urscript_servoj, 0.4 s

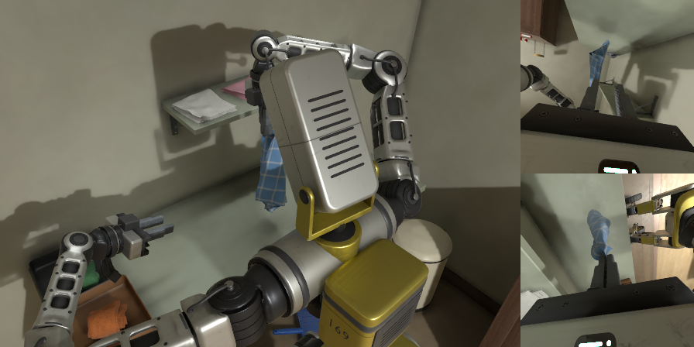R joints 141 31 -111 87 -42 102 148, 388 -137 363, -11 5 -99, -99 9 11, 2. L joints 75 78 -78 111 155 -54 -78, 398 173 219, 9 -95 -31, 100 9 0, 30. Torso joints 323. Base. Camera -303 468 917, 61 -52 -60, -65 -76 0
servoj([2.4536, 0.5388, -1.9408, 1.5181, -0.7250, 1.7724, 2.5841]) # right
rq_move(250) # right
servoj([1.3097, 1.3680, -1.3557, 1.9456, 2.7017, -0.9384, -1.3577]) # left
rq_move(186) # left
set_torso([0.323])
set_base([0.000, 0.000, 0.0000])

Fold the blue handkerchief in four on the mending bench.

servoj([2.4975, 0.4832, -2.0108, 1.4212, -0.6064, 1.7225, 2.7745]) # right
rq_move(243) # right
servoj([1.3107, 1.3684, -1.3549, 1.9458, 2.7019, -0.9394, -1.3562]) # left
